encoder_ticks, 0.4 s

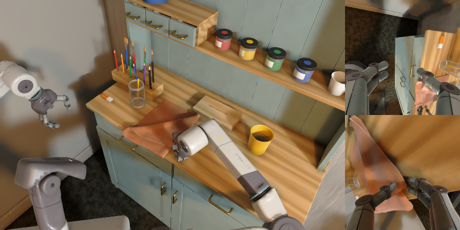R joints 124 96 -76 126 -89 75 18, 576 -361 844, 53 12 -84, -82 -18 -54, 23, tips 0 -21 145, 12 19 146, -12 20 146. L joints 137 34 -80 81 -79 92 5, 699 75 962, 24 -25 -94, 66 -67 34, 61, tips 0 39 145, 12 -38 147, -12 -39 147. Torso joints 27. Camera -78 -240 1727, 68 -11 -72, -14 -99 2
3454,3145,1188,3477,1036,2901,2255,23,0,-21,145,12,19,146,-12,20,146,3602,2431,1142,2965,1146,3096,2105,61,0,39,145,12,-38,147,-12,-39,147,27

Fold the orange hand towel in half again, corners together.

3451,3133,1188,3467,1031,2894,2259,25,0,-20,145,12,21,147,-12,20,147,3602,2431,1142,2965,1146,3096,2105,60,0,39,145,12,-39,147,-12,-38,147,26
